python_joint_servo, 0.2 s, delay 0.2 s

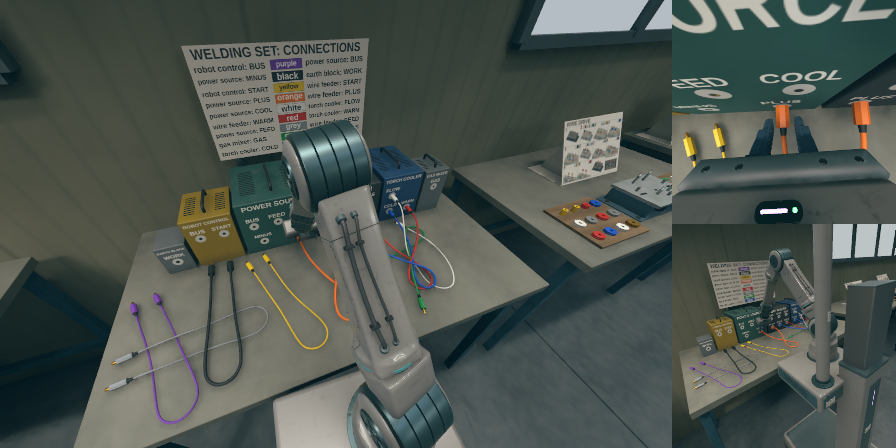R joints -17 30 -12 114 33 8 -28, 624 74 72, 49 5 -87, 9 -100 0, 29. Torso joints 513. Base. Camera 3 127 680, 71 -21 -67, -29 -96 0
arm.servo_j([-0.300, 0.521, -0.202, 1.993, 0.577, 0.137, -0.492])
arm.gripper.move(0.029)
torso.move(0.513)
base.move(0.000, 0.000, 0.000)

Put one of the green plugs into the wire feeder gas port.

arm.servo_j([0.223, 0.458, 0.270, 2.095, 0.734, 0.135, -1.102])
